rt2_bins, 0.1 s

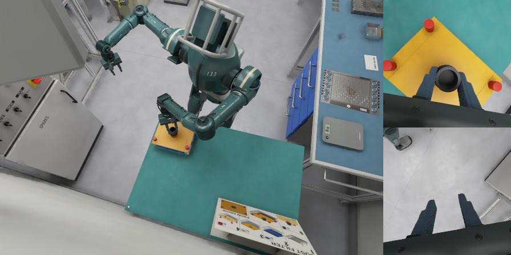R 295 -551 171, 0 0 -100, 94 -35 0, 40. L 383 -8 134, 28 36 -89, 79 -61 0, 35. Base. Camera 650 416 1251, -29 -29 -91, -62 78 -5

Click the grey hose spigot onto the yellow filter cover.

0 128 128 128 128 128 128 163 128 128 126 128 128 128 255 128 128 128
